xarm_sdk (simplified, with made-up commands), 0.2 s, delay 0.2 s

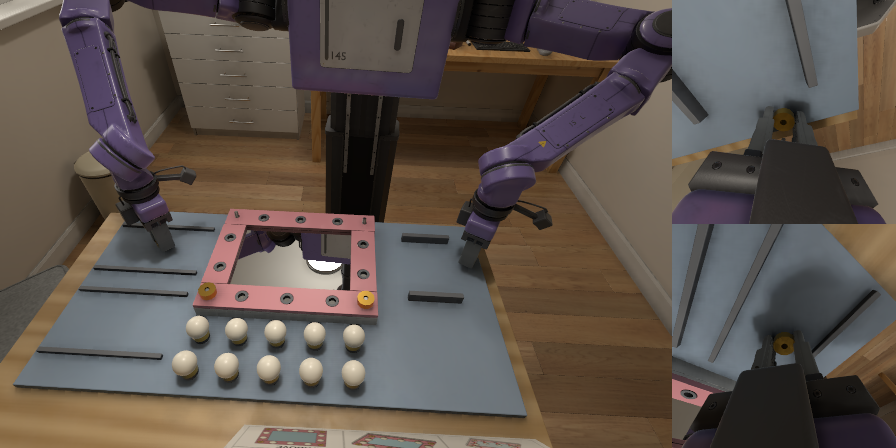R 455 -384 849, 0 0 -100, -66 -75 0, 28. L 411 251 849, 0 0 -100, -90 44 0, 29. Base. Camera 920 18 1398, -71 -6 -70, -11 99 3
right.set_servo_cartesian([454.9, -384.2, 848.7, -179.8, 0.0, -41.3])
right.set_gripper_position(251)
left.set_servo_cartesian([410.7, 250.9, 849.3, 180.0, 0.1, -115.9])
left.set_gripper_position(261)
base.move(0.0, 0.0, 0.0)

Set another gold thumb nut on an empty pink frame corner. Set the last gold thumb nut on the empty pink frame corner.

right.set_servo_cartesian([448.7, -372.9, 856.0, -179.8, 0.0, -37.2])
right.set_gripper_position(179)
left.set_servo_cartesian([409.2, 248.5, 865.1, 180.0, 0.2, -115.3])
left.set_gripper_position(182)
base.move(0.1, 0.0, 0.0)
